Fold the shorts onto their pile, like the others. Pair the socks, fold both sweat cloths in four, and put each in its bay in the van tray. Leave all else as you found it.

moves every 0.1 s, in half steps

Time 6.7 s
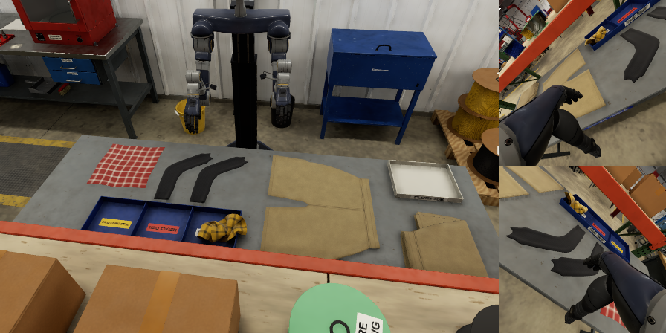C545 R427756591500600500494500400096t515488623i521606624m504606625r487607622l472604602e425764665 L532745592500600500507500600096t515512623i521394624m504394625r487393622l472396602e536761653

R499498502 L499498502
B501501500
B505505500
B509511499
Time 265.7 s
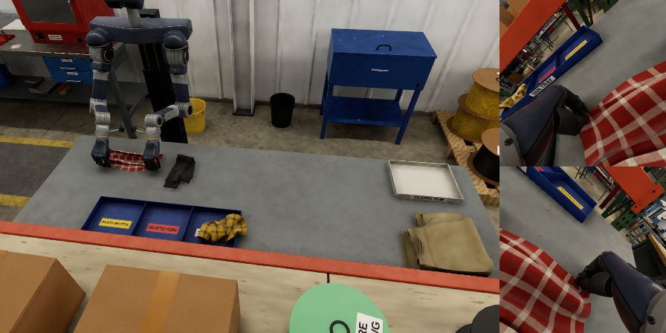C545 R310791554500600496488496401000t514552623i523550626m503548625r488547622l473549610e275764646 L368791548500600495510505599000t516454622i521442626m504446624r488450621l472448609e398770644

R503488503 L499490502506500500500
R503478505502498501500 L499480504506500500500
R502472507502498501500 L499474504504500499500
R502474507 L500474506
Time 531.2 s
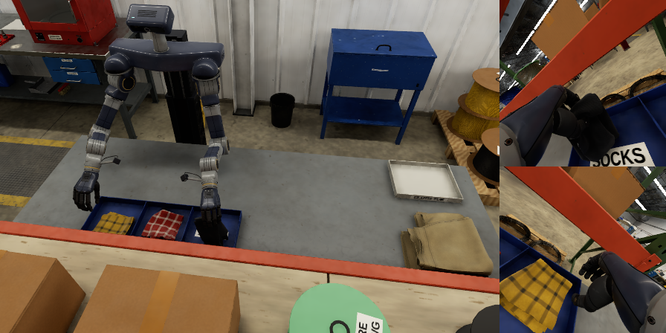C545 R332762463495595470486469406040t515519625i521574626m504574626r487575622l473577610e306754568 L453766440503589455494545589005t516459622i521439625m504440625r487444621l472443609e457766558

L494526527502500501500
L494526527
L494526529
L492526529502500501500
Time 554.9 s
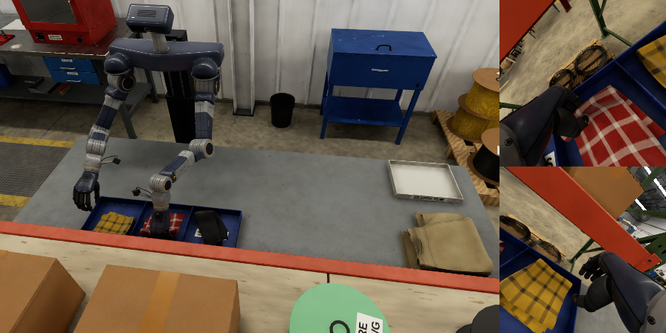C545 R332762463495595470486469406040t515519625i521574626m504574626r487575622l473577610e307753568 L402787444502599516514484598001t515457621i521441625m504440624r487443622l472442609e440745531

L500510494
L501506496
hold
hold
hold
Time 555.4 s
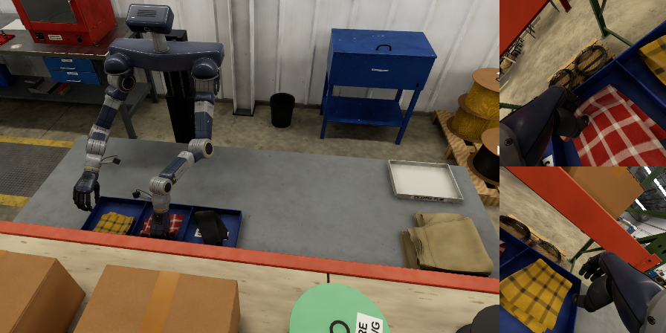C545 R332762463495595470486469406040t515519625i521574626m504574626r487575622l473577610e307753568 L402788442502599516514484598001t515457621i521441625m504440624r487443622l472442609e439745530

hold
L500498500
L499496498498500499500t501491497
L497492497496500501500t501495498i500507498m500502499
L499492498494500500500t501496499i500506499m500501500
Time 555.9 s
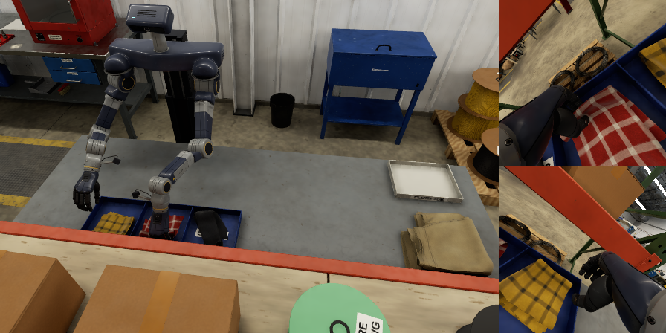C545 R332762463495595470486469406040t515519625i521574626m504574626r487575622l473577610e307753568 L401787441502599514514486598001t515457621i521441625m504440624r487443622l472442609e439745530

L500492500494500500500t501500500i500504499r500499500l500498500
L501492502494500500500t500507502i500498500m500498501r500495500l500494500
L501494504491500502500t500515502i500492500m500494500r500491500l500491500
L501492504491500502500t499512502i500494500m500496500r500493500l500494500
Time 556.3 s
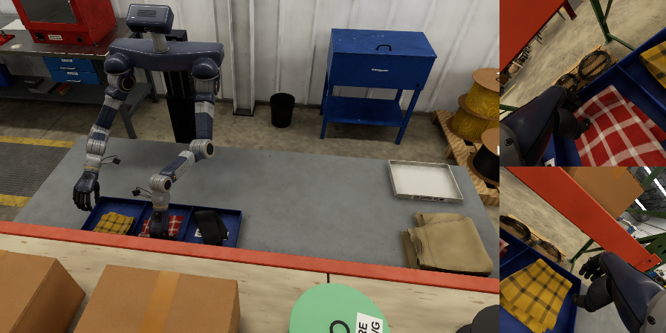C545 R332762463495595470486469406040t515519625i521574626m504574626r487575622l473577610e307753568 L401786441501600508514492599015t515467623i521437625m504436625r487437622l472435609e440747532

L503492505491500502500t500513501i500490500m500492500r500490500l500491500
L501490504489500501500t500505501i500496501m500497501r500496500l500496500
L501492504489500501500t500508500i500493500m500493500r500492500l501492500
L503492505491500502500t500504500i500497500m500497500r500497500l501497500
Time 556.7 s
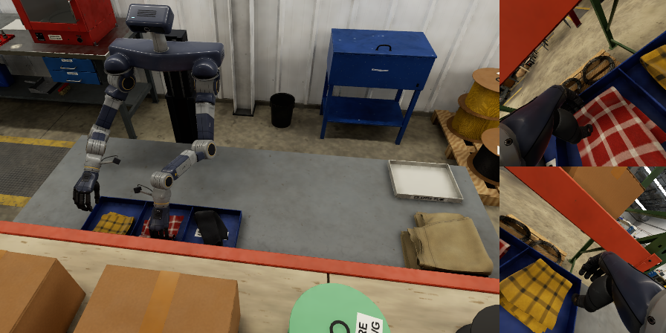C545 R332762463495595470486469406040t515519625i521574626m504574626r487575622l473577610e307753568 L401785442500600500514500599032t515477624i521430625m504430625r487429622l472427609e442750535

L503494505493500502500t500506500i500495500m500495500r500495500l500494500
L501496502496500501500t500503500l500497500
hold
L499498502498500499500m500499500
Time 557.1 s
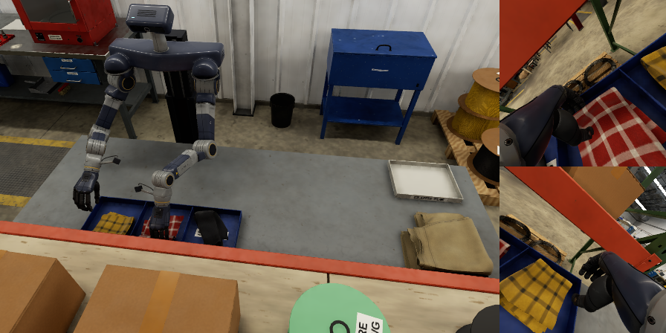C545 R332762463495595470486469406040t515519625i521574626m504574626r487575622l473577610e307753568 L402784441500600497514503599039t515480624i521426626m504426625r487425622l473424609e442752536

hold
hold
L499496502496500501500
L498494501491500504500
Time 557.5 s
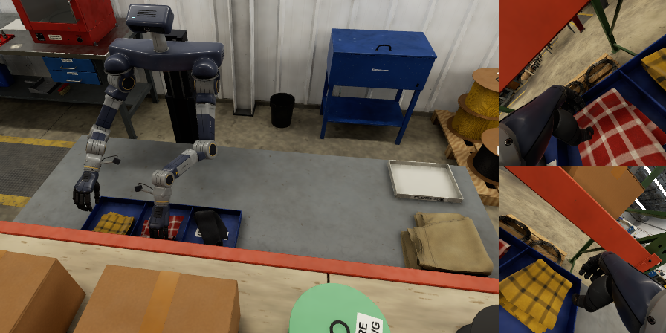C545 R332762463495595470486469406040t515519625i521574626m504574626r487575622l473577610e307753568 L401784441500600494514506599039t515480624i521426626m504426625r487425622l473424609e442752537

L494492500487500502500
L490490497485500502500
L491494495484500504500
L492496493484500504500
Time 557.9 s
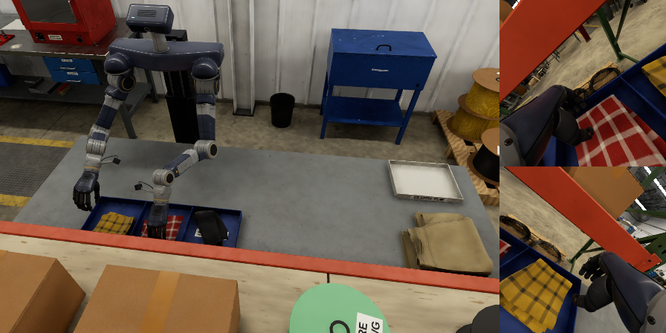C545 R332762463495595470486469406040t515519625i521574626m504574626r487575622l473577610e307753568 L399782440497599483514517598039t515480624i521426626m504426625r487425622l473424609e443755540

L492498493485500502500
L492498491487500502500
L491498487489500503500
L489500486489500501500
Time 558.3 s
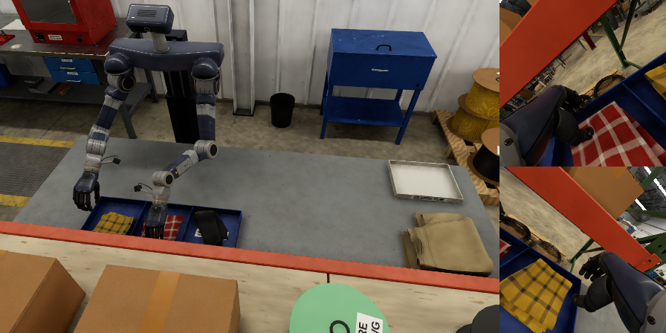C545 R332762463495595470486469406040t515519625i521574626m504574626r487575622l473577610e307753568 L397782437496597475513526596039t515480624i521426626m504426625r487425622l473424609e443756541

L491500487487500500500
L494500486487500502500
L493504488487500502500
L493506490487500502500
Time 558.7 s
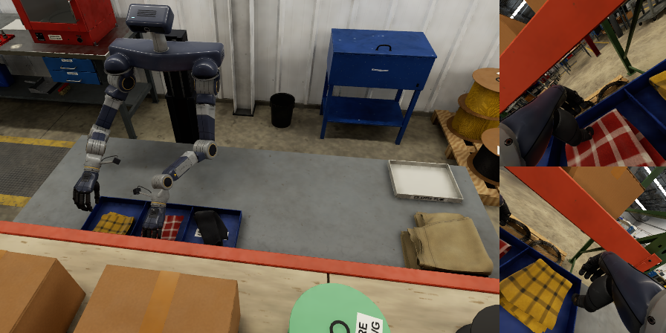C545 R332762463495595470486469406040t515519625i521574626m504574626r487575622l473577610e307753568 L395783433495593465513536592039t515480624i521426626m504426625r487425622l473424609e442757542

L493506490485500502500
L493508490487500502500
L494510492491500502500
L499510496
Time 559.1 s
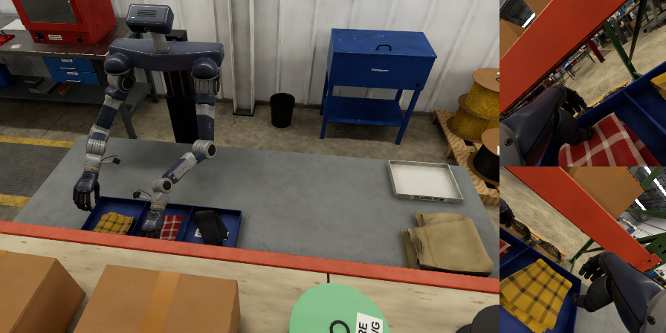C545 R332762463495595470486469406040t515519625i521574626m504574626r487575622l473577610e307753568 L393785430494590457513543589039t515480624i521426626m504426625r487425622l473424609e441757543

L501508498
L502506501
hold
hold
hold
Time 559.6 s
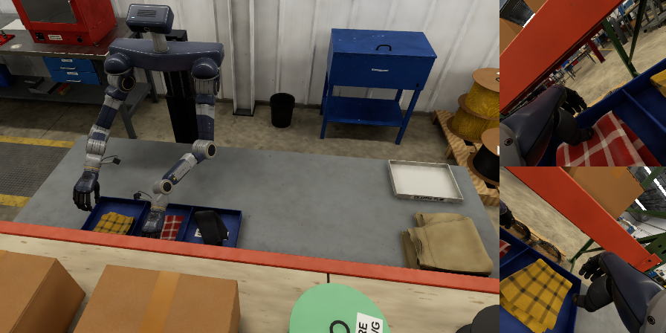C545 R332762463495595470486469406040t515519625i521574626m504574626r487575622l473577610e307753568 L393786430494590457513543589039t515480624i521426626m504426625r487425622l473424609e440757543

L503478505
L504458509502500501500
L508450515
L513450518504498499500t500501500m500499500r500499500l500499500
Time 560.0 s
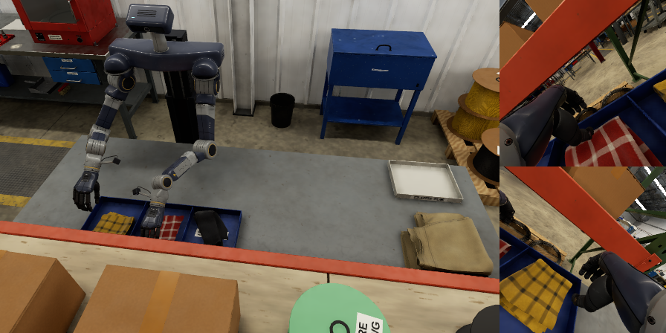C545 R332762463495595470486469406040t515519625i521574626m504574626r487575622l473577610e307753568 L394781431493590458513543590039t515480624i521426626m504426625r487425622l473424609e442757543

L520456525e517500499
L525458528504500499500i500499500m500499500l500499500e520504504
L528464533504502499500t500501500l500499500e516508509
L531464536504502499500t500502500i500498500m500498500r500498500l500498500
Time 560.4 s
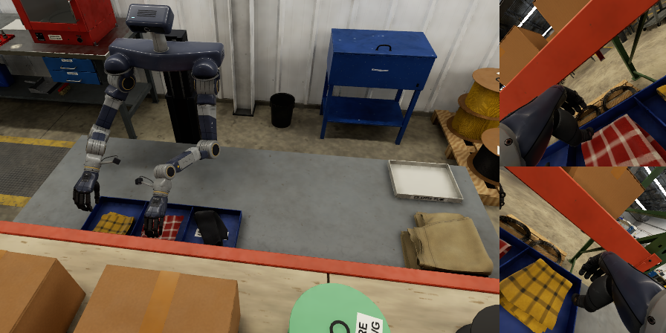C545 R332762463495595470486469406040t515519625i521574626m504574626r487575622l473577610e307753568 L399770437494592461513540591041t515481624i521425626m504425625r487424622l473422609e445759545

L536466540507500498500
L541470545t500503500i500497500m500497500r500497500l500498500
L547470547504500499500l500498500
L550472550506502500500t500503500i500497500m500497500r500497500l500497500
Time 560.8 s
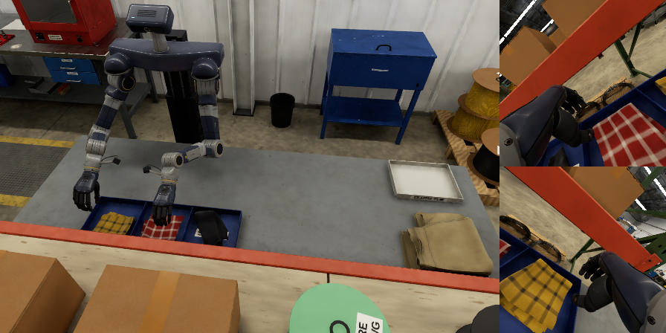C545 R332762463496595470486469406040t515519625i521574626m504574626r487575622l473577610e307753568 L408763447495593464513536592047t515484624i521422626m504422625r487422622l472420609e449762550

L555476555506502500500
L562480560507502498500t500504500i500496500m500497500r500497500l500497500
L567482563507502498500
L569484562506502500500t500503500i500497500m500497500r500497500l500497500
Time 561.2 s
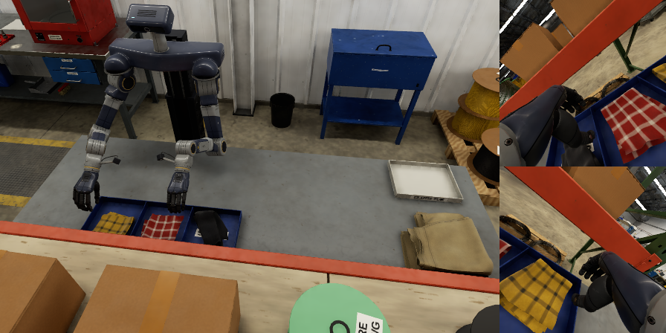C545 R332762463496595470486469406040t515519625i521574626m504574626r487575622l473577610e307753568 L421758460495595468515532593054t515487624i521419626m504419625r487419622l472417609e453766558

L567490557506502500500t500502500i500498500r500497500l500497500
L563494549506502500500t501503500i500498500m500497500
L551496540
L535498531504500499500
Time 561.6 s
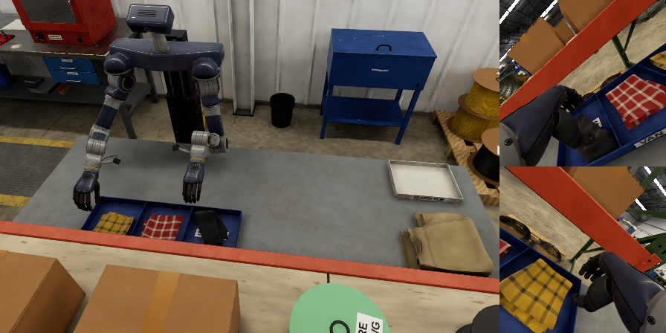C545 R332762463495595470486469406040t515519625i521574626m504574626r487575622l473577610e307753568 L435757471494596471516529594059t515490624i521416626m504416625r487416622l472414609e455768565

L520498518
hold
hold
hold
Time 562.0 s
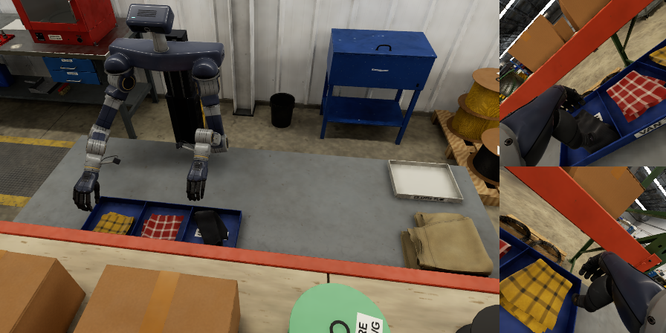C545 R332762463495595470486469406040t515519625i521574626m504574626r487575622l473577610e307753568 L437757473495596473516527595060t515491624i521416626m504415625r487416622l472414609e455769566

R501492511t500497500i500503500m500503500r500503499l500503500 L503496503t500502500i500497500m500498500r500497500l501499500
R502486521i500502500r500502499l500502500 L507492504t500503500i500496500m500497500r500496500l500496500
R501482532502500501500t500492500i500508500m500508500r500508500l500508500 L512486503t500506500i500494500m500494500r500494500l500495499
R503480540t500498500i500502500m500502500r500502500l500502500 L513484504501500498500t500503500i499497500m500497500r500497500l500499500
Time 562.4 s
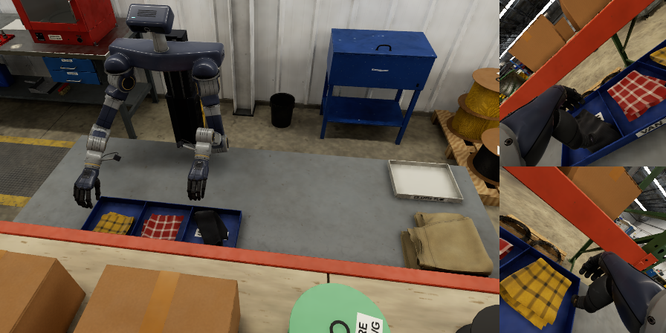C545 R332759467495595470486470406047t515516625i521578626m504578626r487578621l472581610e306754569 L438755473495596473516527595067t515494624i522412626m504412625r487412622l472410609e455768565

R505480541502500499500t500491500i500509500m500509500r500509500l500509499 L513484504t500507500i499494500m500493500r500493500l500495498
R505480541504500499500t500497500i500502500m500502500r500502500l500502499e491500508 L515484504t500504500i500497500m500497500r500496500l500496499
R505478541t500490500i500510500m500510500r500510500l500507499 L515484504502500501500t500508500i500492500m501492500r500492500l500492497
R503476540t500497500i500503500m500503500r500503500l500502500 L515484504t500504500i500496500m501496500r500497499l500497499
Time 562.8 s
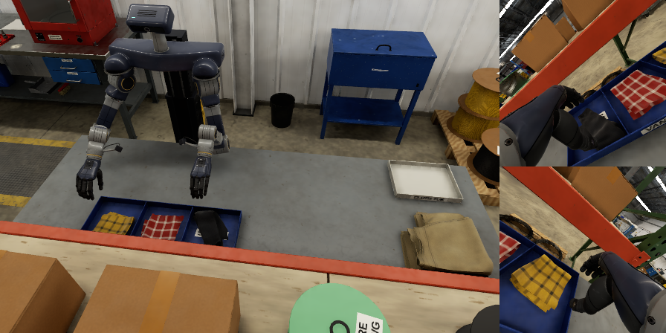C545 R333755476496596472486471405061t515509625i521585626m504585626r487585622l472587609e305755572 L442752474495596474516527595079t515500624i521406626m504406625r487405622l472405607e457767562

R503476540502500499500t500489500i500511500m500510500r500510500l500509497 L515484504t500508500i500493500m500492500r500492499l500494497
R503476540504502499500t500495499i500505499m500505499r500505500l500505498 L513484504500498500500t500504500m500496500r500496500l500496498
R504478537t500488499i500512499m500512499r500511500l500510496 L512486503t500507499i500493499m500493500r500493500l500494497
R503480532t500494500i500505500m500506500r500506500l500505498 L512488503t500504499i500496499
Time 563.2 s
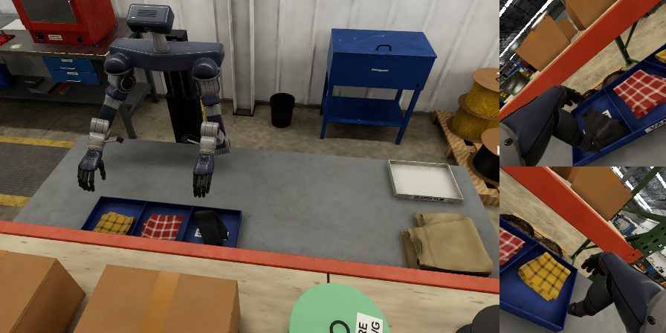C545 R334750484496596473485473405080t515499624i521595625m504595625r487595622l472596606e305756574 L445749475496597474516526595095t515508624i521398625m504399626r487398622l472400605e458766560

R503486526502500499500t500488499i500511499m500512500r500509500l500508496 L510490503501500498500t500504499i500496499m500495500r501495500l499496498
R503492518i500506499r500508500 L507492504
R502494509i500505499
hold
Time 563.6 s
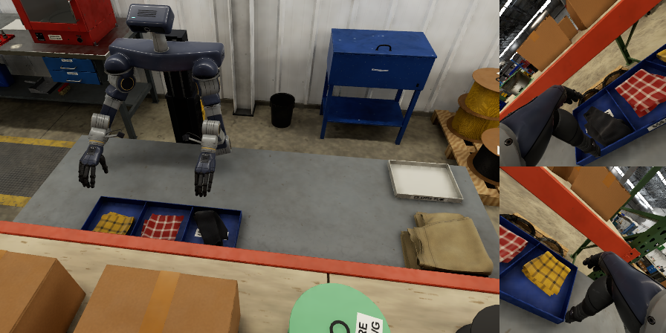C545 R335748488496597474485474405096t515489623i521605624m504606625r487606622l472604603e305756574 L446747475496597475516526595096t515512623i521395625m504394626r488393622l472396602e459766559

hold
R499500502
hold
B495500500
B485500500
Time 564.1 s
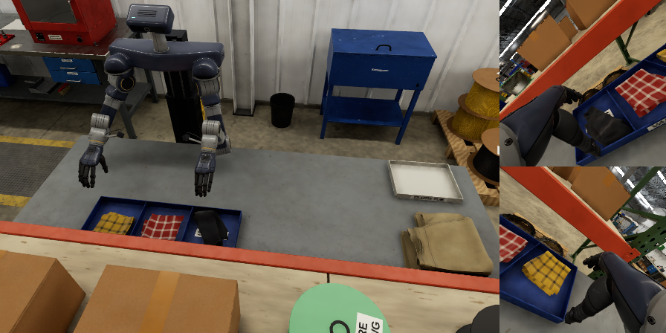C545 R334748488496597475485474405096t515488623i521606624m504606625r487607622l472604602e305756575 L446748475497597475516525595096t515512623i521395625m504394626r488393622l472396602e459766560

B473500500
B462500500
B453500501
B446500501
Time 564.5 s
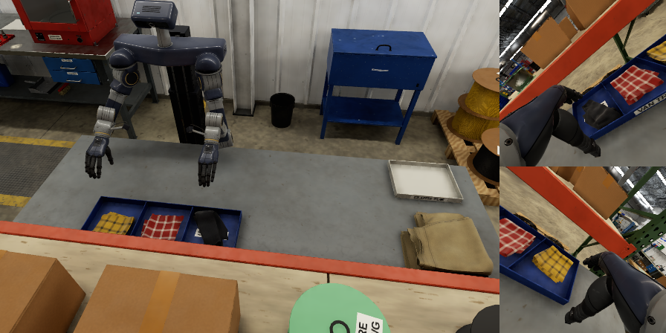C545 R337748505496597474485474405096t515488623i521606624m504606625r487607622l472604602e307756591 L449747491497597474516526595096t515512623i521395625m504394626r488393622l472396602e461766576

L500500500 B441500500
B438500500
B436500501
B437500501
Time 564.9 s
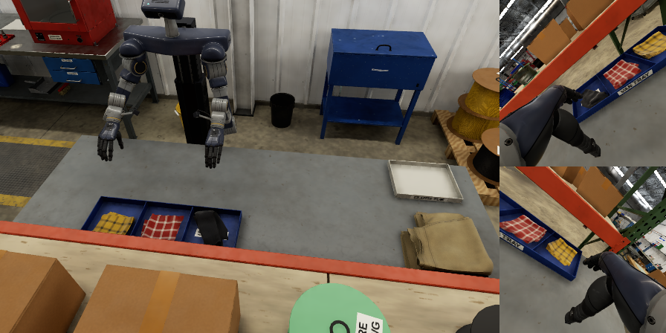C545 R341748531496597475485474405096t515488623i521606624m504606625r487607622l472604602e311756618 L453747519497597475515526595096t515512623i521395625m504394626r488393622l472396602e466766603

B441500500
B447500500
B454500501
B462500501
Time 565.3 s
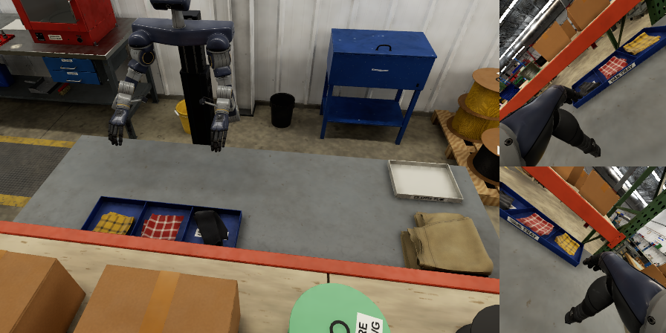C545 R345748556496597474485474405096t515488623i521606624m504606625r487607622l472604602e315756641 L457747543497597474515526595096t515512623i521395625m504394626r488393622l472396602e469766627

B472500500
R500500500 B484500500
hold
hold
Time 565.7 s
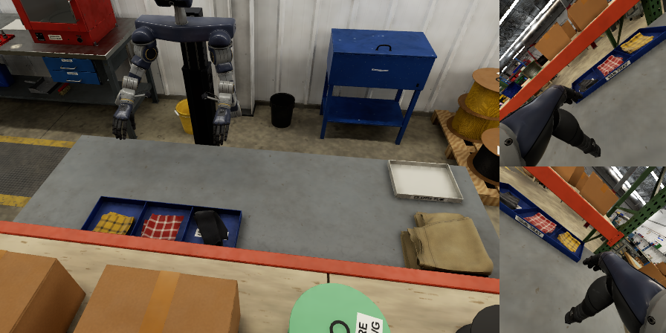C545 R346747564496596474485474405096t515488623i521606624m504606625r487607622l472604602e316756649 L458747551497597474515526595096t515512623i521395625m504394626r488393622l472396602e470766635

hold
hold
hold
hold
